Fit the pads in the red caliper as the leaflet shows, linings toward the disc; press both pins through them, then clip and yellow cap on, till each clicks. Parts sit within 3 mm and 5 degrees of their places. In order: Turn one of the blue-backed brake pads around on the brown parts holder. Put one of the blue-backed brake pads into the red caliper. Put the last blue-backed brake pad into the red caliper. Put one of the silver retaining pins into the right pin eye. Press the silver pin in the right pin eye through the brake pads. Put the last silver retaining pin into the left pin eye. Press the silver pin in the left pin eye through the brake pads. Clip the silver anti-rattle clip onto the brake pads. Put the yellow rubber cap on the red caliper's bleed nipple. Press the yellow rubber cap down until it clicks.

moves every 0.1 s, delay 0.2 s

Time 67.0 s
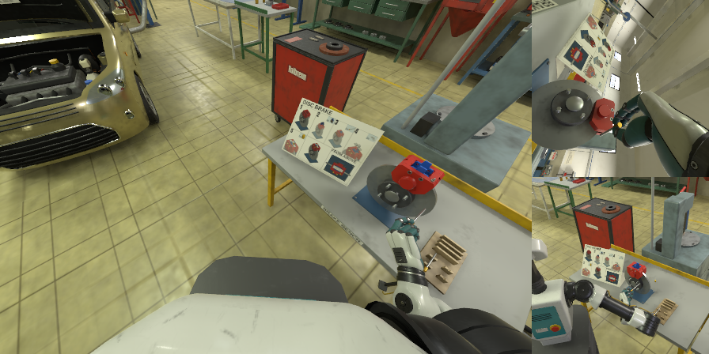C554 R612631310575503566438470572002t515538624i523554625m506556625r490543556l478542551e612587201

R499482526503498501500t500511496i499495498
R502490515t500510497m499493497
R502495508501499500500t500508498i499496499m499494497
Rm500494497
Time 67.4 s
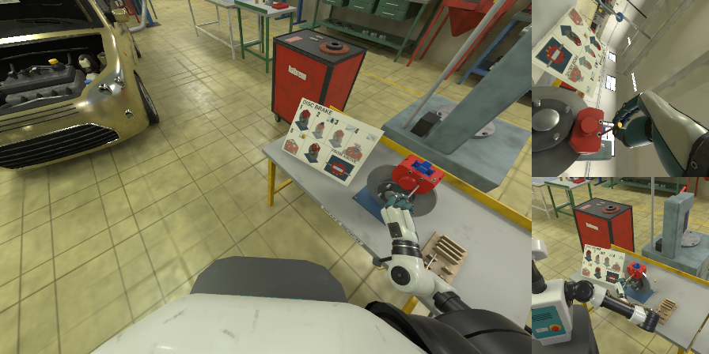C554 R611624320573502568436466569002t515538624i523554625m506556625r490543556l478542551e613589206

hold
Rt499509497
hold
hold
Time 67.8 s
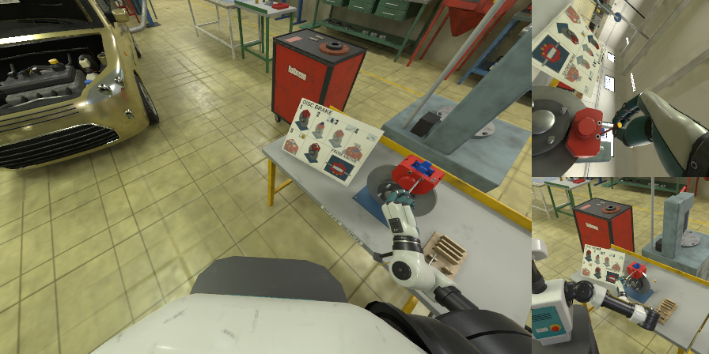C554 R611623321573502569436466569003t515538624i523555625m506556625r490543556l478542551e614588207

hold
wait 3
R499500501
hold
hold
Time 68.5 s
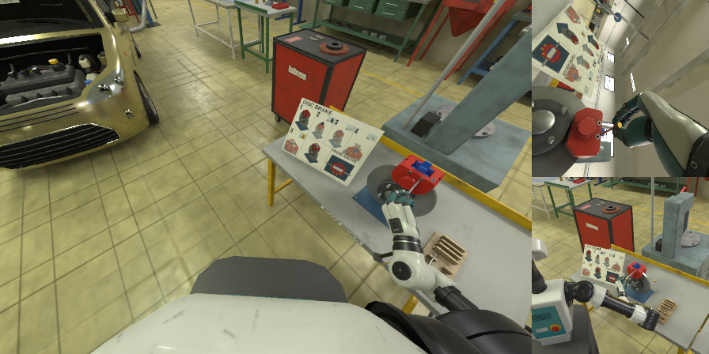C554 R611624321573501569436466569003t515538624i523555625m506557625r490543556l478542551e613588207

hold
R500499503500501500500
R502499505500502500500
R504499506500502500500
R504500505
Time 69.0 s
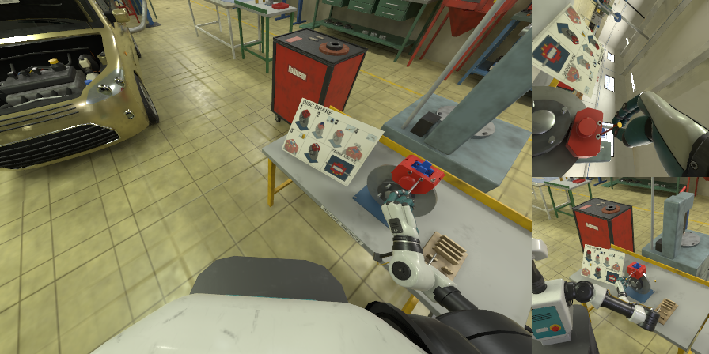C554 R611624321573501568437465569003t515538624i523555625m506557625r490543556l478542551e613590207

R504499505499501500500
R504499505
R503498504500500500500
R502499503
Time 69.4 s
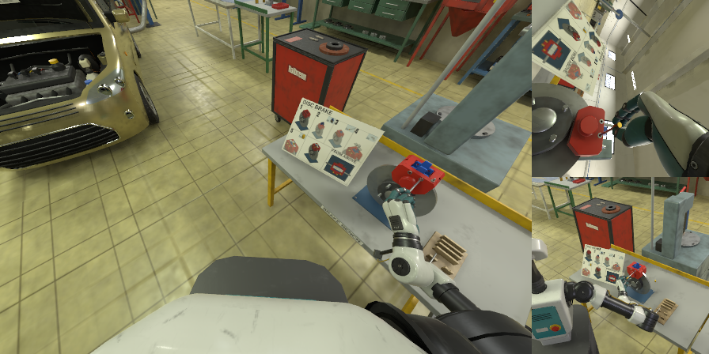C554 R614624323575502567438466571003t515538624i523555625m506557625r490543556l478542551e613591208

hold
hold
hold
R501499502
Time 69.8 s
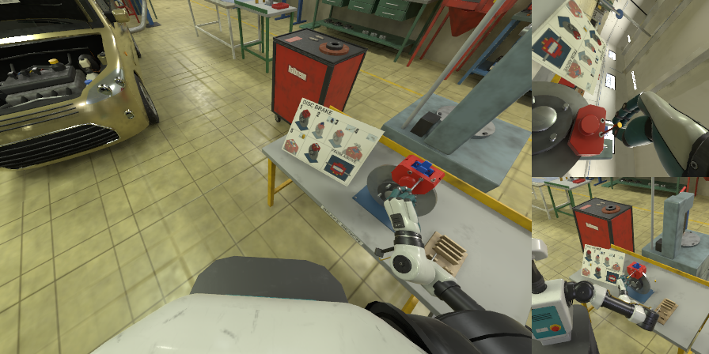C554 R615624324574502567438465570003t515538624i523555625m506557625r490543556l478542551e613590209

R504499505
R507498507
R508498508
R508499508
R508499508
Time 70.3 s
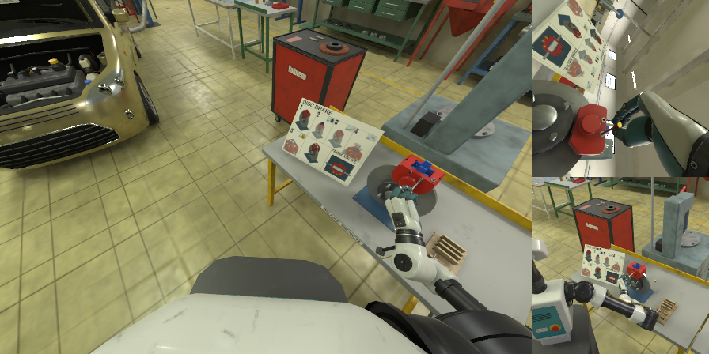C554 R617624326574502567438465570003t515538624i523555625m506557625r490543556l478542551e614590210

R509499509
R509498509
R508499507
R505499505t499510496i499495498m499492496
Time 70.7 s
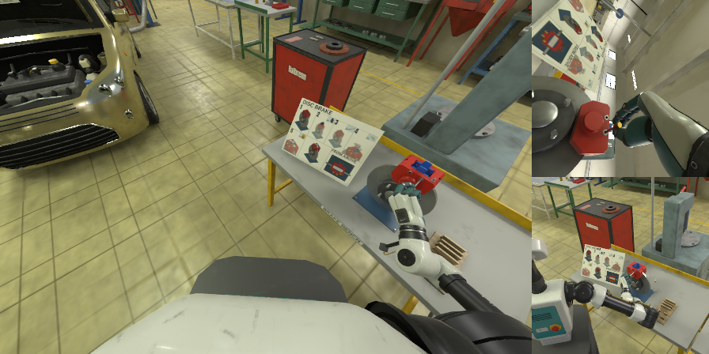C554 R621624329574502567438465570003t515538624i523555625m506557625r490543556l478542551e615590213

Rt500512496
Rt500513496i499495498
hold
R502499503
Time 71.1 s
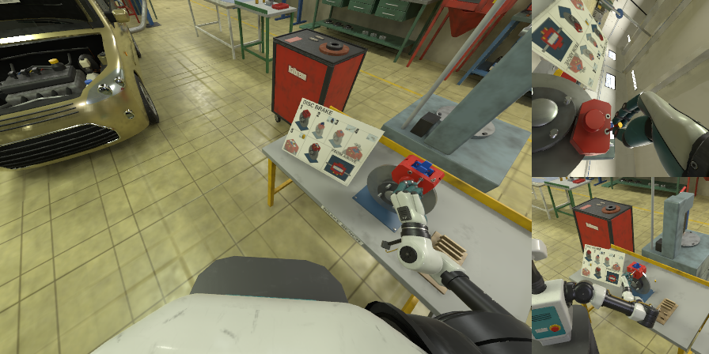C554 R622624330574502567438465570002t515538624i524554625m505556625r490543556l478542551e615590214

hold
R501499502t500506498i499497499m500496498
R498499500t500499500i500499500m500499500
R493499496t500498500i500502500m500502500
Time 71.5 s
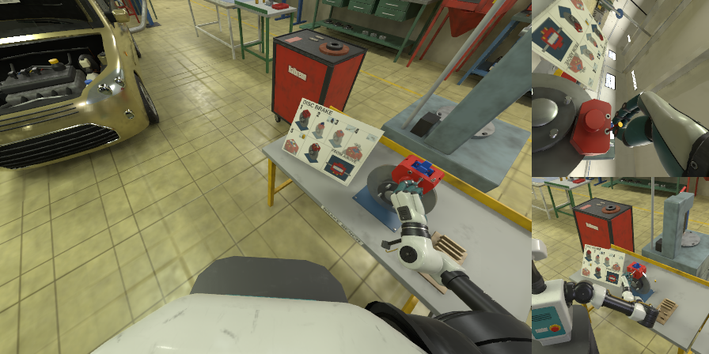C554 R622624330574502567438465570002t515538624i524554625m505556625r490543556l478542551e615590214

R489499493t500496500i500504500m500504500
R487498492t500494500i500508500m500507500r500499502l500499501
R490498494t500494500i500508500r500500504l501497503
Rt500496500i500505500m501503500r500499504l501498505
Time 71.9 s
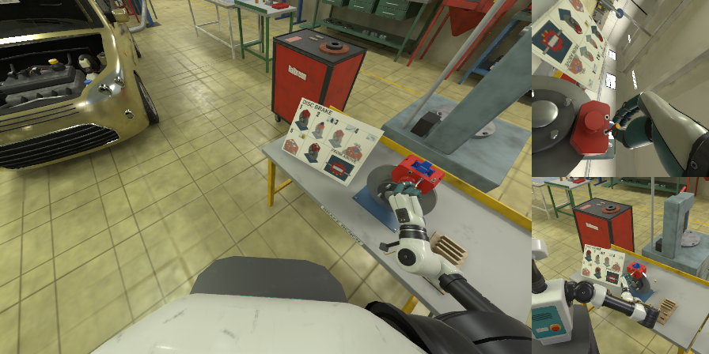C554 R618624327574502567438466570014t515532624i524561625m505562625r490542557l478541552e614590211

R498499500t500499500i500501500r500499503l500499503
Rr500497504l500500502
Rr500498504l500501503
Rr500499504
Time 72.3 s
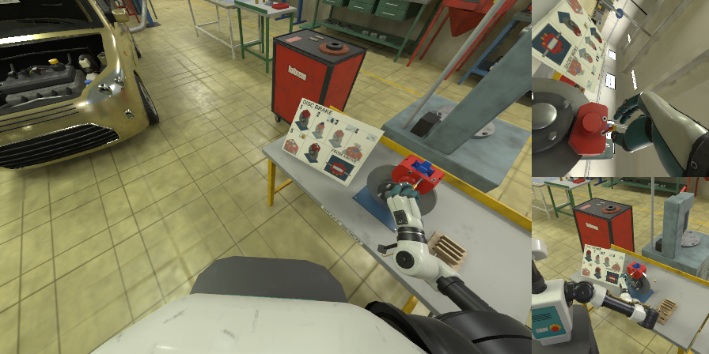C554 R618624326574502567438465570019t515530624i524563625m506564625r490540563l478539556e614590211

Rt500505500i500495500m500495500l501500503
hold
Rt500505500i500495500m500495500
Rt500505500i500495500m500495500
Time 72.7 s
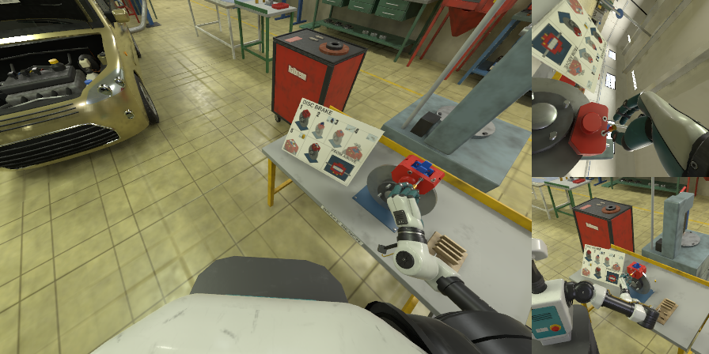C554 R618624327574502567438465570011t515534625i524560625m506560625r490540566l479539559e614590211

Rt500505500i500495500m500495500
Rt500505500i500494500m500495500
Rt500505500i500495500m500495500
Rt500504499i499497499m500498499
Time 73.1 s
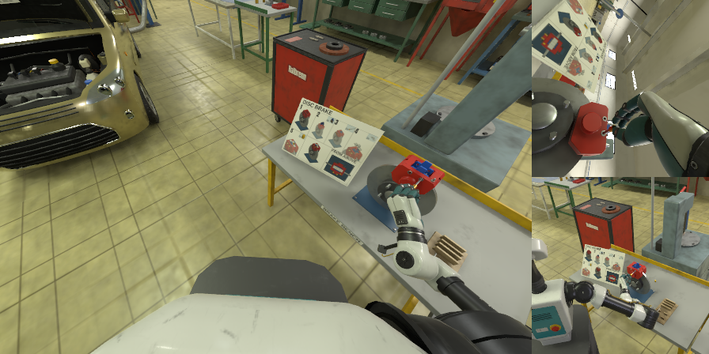C554 R618624326574502567438465570000t515540625i524553626m506553625r490540566l479539559e614590211

R500499501t501511496i498494497m499494497r500501498l500500499
R503499503t502519492i497491496m499491495r500500497l500500497
R506498506t503522490i497489495m499489494r500500497
R509498509m499490495r500500497l501500497
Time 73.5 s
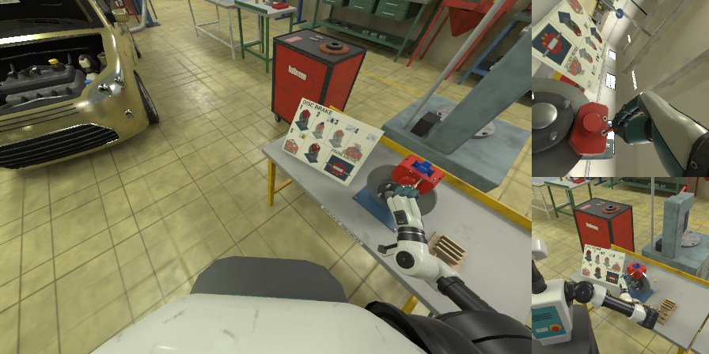C554 R619624327574502567438466570000t515544624i523551625m506551624r490540564l479539558e614590211

R511498511t503519492i498489496m499492496r500500497
R515499514t503519492m500491496r500500497l501501498
R517500515r500500497l500500498
R517499515t502518492i496489495l500500498
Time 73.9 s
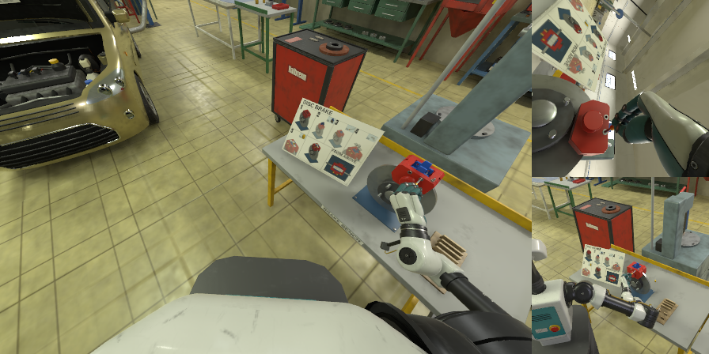C554 R623624330574502567438466570000t515547623i524551626m506550624r490540560l479540555e616590214

R515499514t501515493i496490496m498493496r500501498l500501498
R513499513t500514494i497491496m498494497
R511499511t501516493i497489496m498493496l500501499
R508499508t502519492i496489495m499492496r499501499l500501499
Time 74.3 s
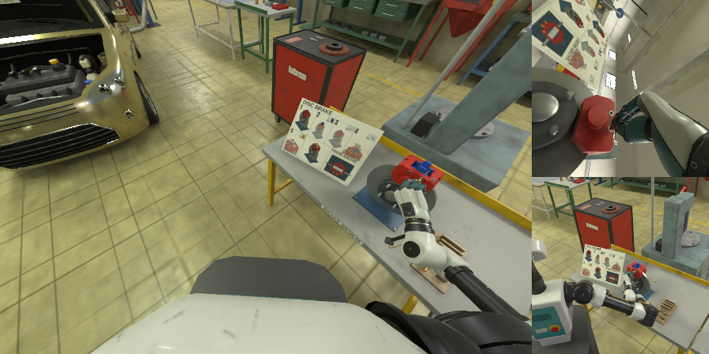C554 R627624334574502567438466570000t515546623i524551626m506549624r490541558l479541552e616591217

Ri496489495m500491495
Rr500501499
Rt502515493i497489495m500493496r500501499
Rt500510496i497491497m498495498r500501500
